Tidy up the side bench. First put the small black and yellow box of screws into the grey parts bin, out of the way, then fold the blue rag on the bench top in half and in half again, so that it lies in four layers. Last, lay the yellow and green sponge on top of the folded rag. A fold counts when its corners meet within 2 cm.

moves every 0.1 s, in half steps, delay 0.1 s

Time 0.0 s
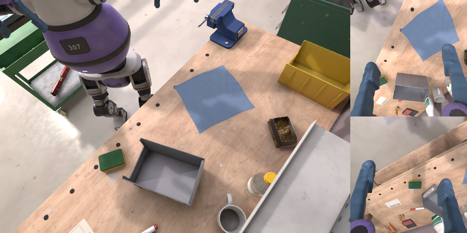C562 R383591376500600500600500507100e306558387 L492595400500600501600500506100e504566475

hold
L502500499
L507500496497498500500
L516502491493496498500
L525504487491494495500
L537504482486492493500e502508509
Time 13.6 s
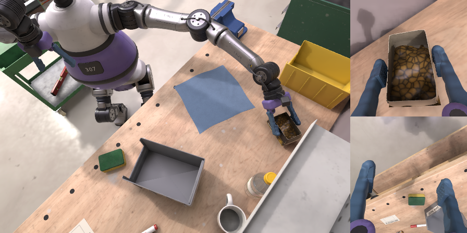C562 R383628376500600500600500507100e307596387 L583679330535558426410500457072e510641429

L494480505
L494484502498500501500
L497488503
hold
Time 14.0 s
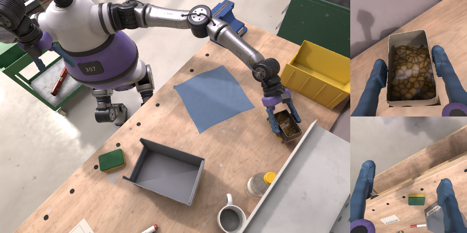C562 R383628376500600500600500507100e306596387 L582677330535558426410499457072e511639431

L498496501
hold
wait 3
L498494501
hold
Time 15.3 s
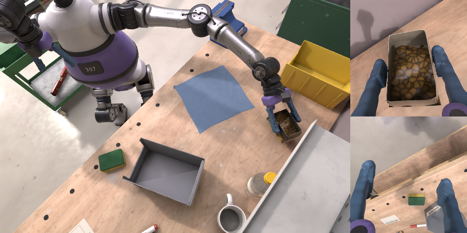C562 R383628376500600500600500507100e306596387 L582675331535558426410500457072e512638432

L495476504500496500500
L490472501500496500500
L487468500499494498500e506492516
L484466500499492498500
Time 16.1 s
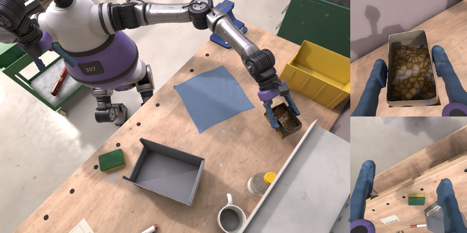C562 R383628376500600500600500507100e307596387 L576663331543558431415500448072e513634438

L455460493498490501500
L450458493500488500500
L441460489500488500500
L436464489500490500500
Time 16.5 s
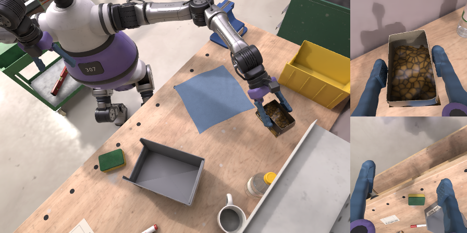C562 R383628376500600500600500507100e307596387 L566655329548558434419500441072e513631440

L430464485500490500500
L428464482500488500500
L422466482500488500500
L416468481500488500500
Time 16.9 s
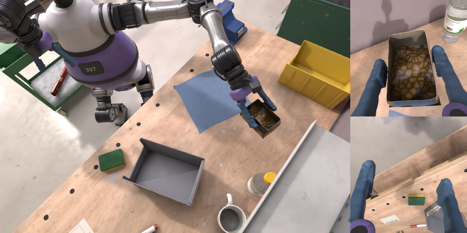C562 R383628376500600500600500507100e307596387 L550648326554558439425500434072e511627437

L413474477500486500500e479466466
L410480474500486500500e472464458
L409484472500488500500e469468453
L412488472500488500500e466470450
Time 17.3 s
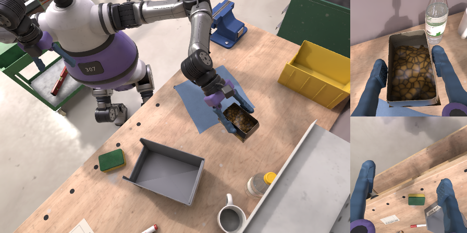C562 R383628376500600500600500507100e307596387 L531643321560558445432500426072e506620428

L413490471500488500500e462470446
L414492473500488500500e457474445
L417492470500488500500e451478445
L420494470500488500500e447482443
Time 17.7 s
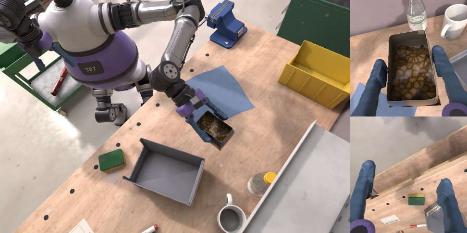C562 R383628376500600500600500507100e307596387 L512642314565558451440500420072e496614416

L423498468500488500500e444484443
L430502467500488500500
L439504468500490500500
L447504471500490500500
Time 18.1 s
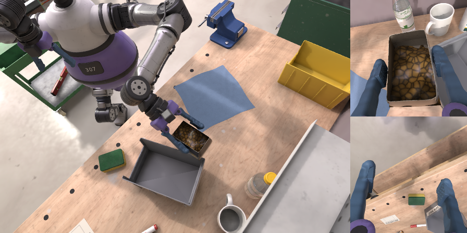C562 R383628376500600500600500507100e307596387 L495642307570558458448500415072e483612403

L451504473497490500500
L453506472499490498500
L458508472500492500500
L465510474500492500500
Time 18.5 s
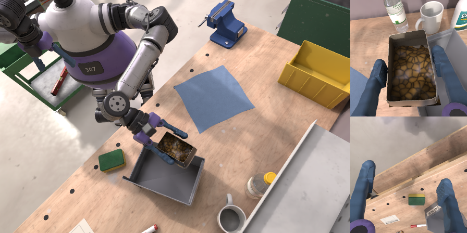C562 R383628376500600500600500507100e307596387 L485644300573558463455500411072e471614394

L472510476500492500500
L475510479499494498500
L480508480499494498500
L486508483500494500500
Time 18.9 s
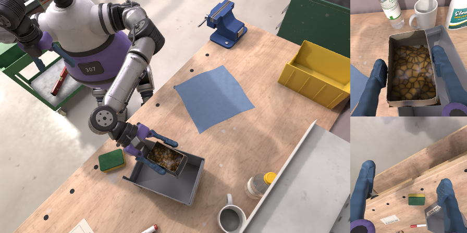C562 R383628376500600500600500507100e307596387 L479647295575558467460500408072e461618388

L488506486
L491502489499498498500
L495500494
L497500497500498500500
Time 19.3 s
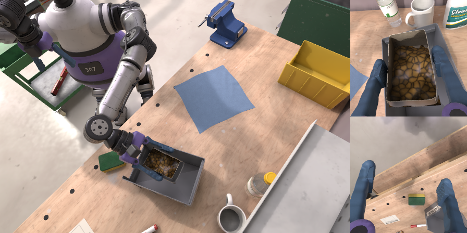C562 R383628376500600500600500507100e307596387 L477649291576558470463500407072e455621385

L499498498
hold
hold
hold
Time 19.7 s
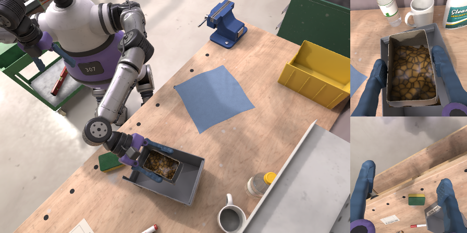C562 R383628376500600500600500507100e307596387 L477649291576558470464500407072e454622385

L501498502
L503502500
L502506499
L502510499
L503516500
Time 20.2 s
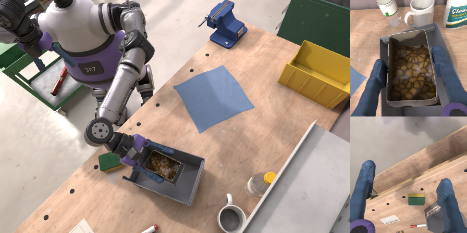C562 R383628376500600500600500507100e307596387 L477651291576558470464500407072e455623384

L506520500
L507524499
L506528498
L504530499
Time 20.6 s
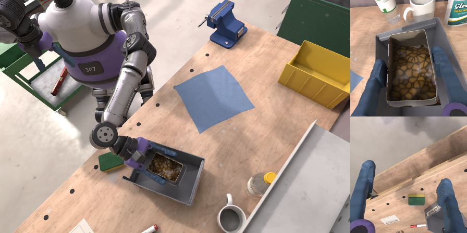C562 R383628376500600500600500507100e306596387 L479657290576558470464500407072e456625384

L504532499
L503532497
L502534499
L502536499
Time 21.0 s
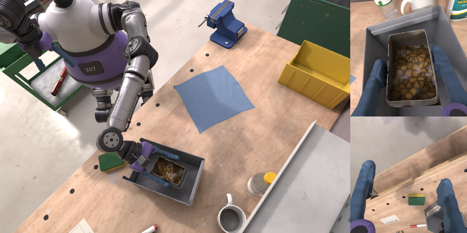C562 R383628376500600500600500507100e307596387 L480666290576558470464500407072e457629383

L503534500
L504532502
L501530502
L500526500
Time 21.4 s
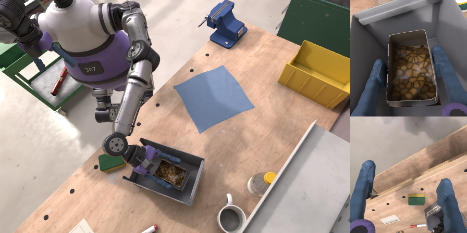C562 R383628376500600500600500507100e306596387 L481675289576558470464500407072e458633383

L499522498
L499514498
L497506500
L497502500
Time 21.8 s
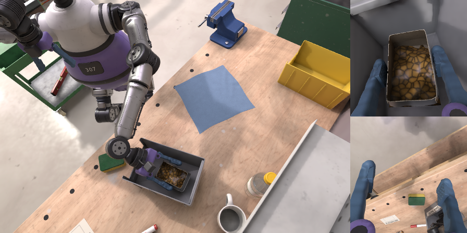C562 R383628376500600500600500507100e307596387 L481678289576558470464500407072e457635382

hold
hold
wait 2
L500500503
L500504503
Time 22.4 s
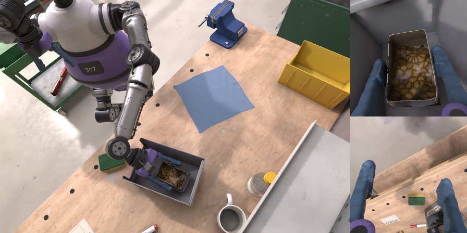C562 R383628376500600500600500507100e307596387 L481679289576558470464500407072e457636382

L501504502
L498504501
L498502501
L498502501
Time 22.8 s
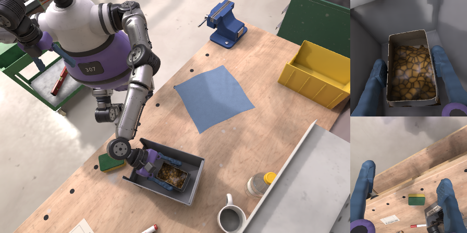C562 R383628376500600500600500507100e307596387 L481680289576558470464500407072e457636382

L498502501
L498504501
L498504501
L498504501
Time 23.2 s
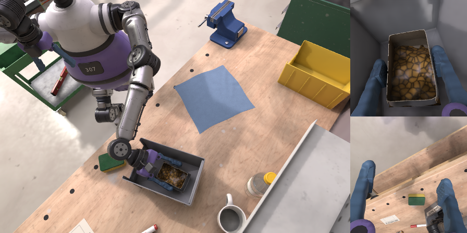C562 R383628376500600500600500507100e307596387 L481682289576558470464500407072e457637382

L498504501
L500504503
L498502501
L500504500
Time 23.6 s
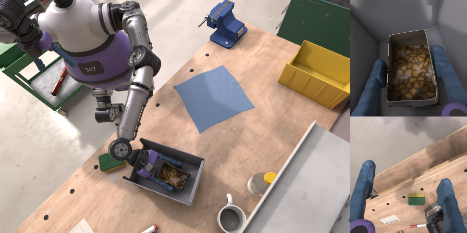C562 R383628376500600500600500507100e307596387 L481683289576557470464499407072e458637382

L500508500
L500498500500500500500
hold
hold
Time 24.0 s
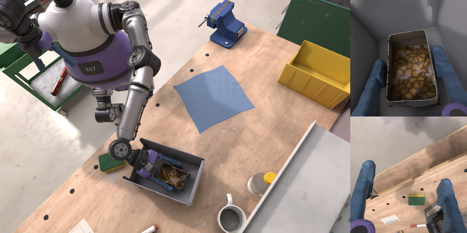C562 R383628376500600500600500507100e307596387 L481683289577557470464499407072e457637382

L498498501501500502500
hold
hold
L500500500503500500514
hold
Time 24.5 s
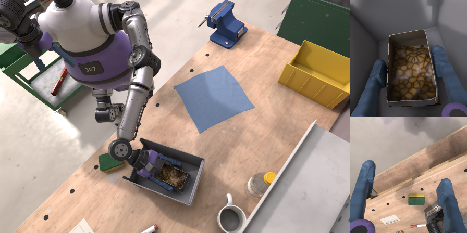C562 R383628376500600500600500507100e307596387 L481683289576557470464499407072e457638382

L501500502501500502510
hold
L500500500501500502503
hold
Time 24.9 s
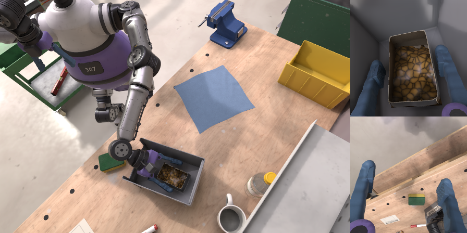C562 R383628376500600500600500507100e307596387 L481683289576558470464500407082e457638382

hold
hold
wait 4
L500502500
hold
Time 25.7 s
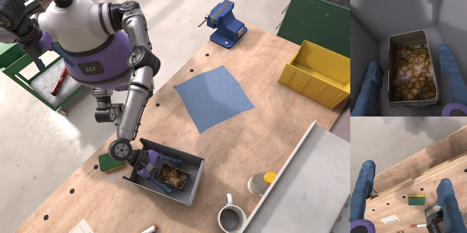C562 R383628376500600500600500507100e307596387 L481683289576558470464500407089e457638382

hold
hold
L500496500
L500492500
L498484501
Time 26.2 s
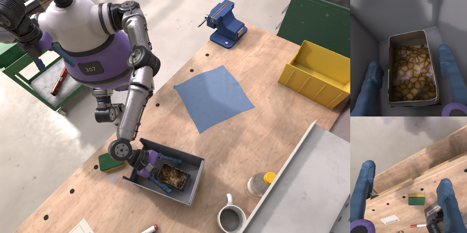C562 R383628376500600500600500507100e307596387 L481682289576558470464500407089e457637382

L498474501
L498466501
L497462500
L497456500
